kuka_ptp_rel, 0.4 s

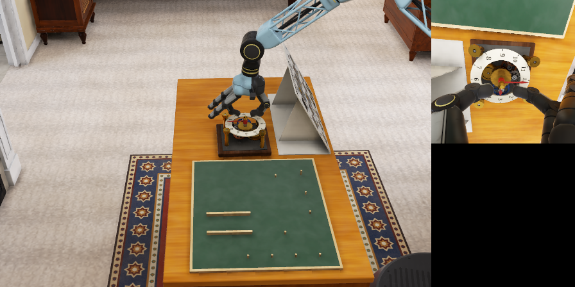R joints 29 55 25 81 -26 46 -11, 837 -179 125, 7 2 -100, 97 25 7, 34, tips 0 -30 158, 30 124 157, 0 28 160, -30 124 157. Torso joints 605. Camera 600 1388 1205, 17 -78 -61, -98 -21 -1

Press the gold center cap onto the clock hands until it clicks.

PTP_REL {A1 0.28, A2 -2.36, A3 0.64, A4 -0.08, A5 1.10, A6 2.36, A7 -0.57}
GRIP(34.3)
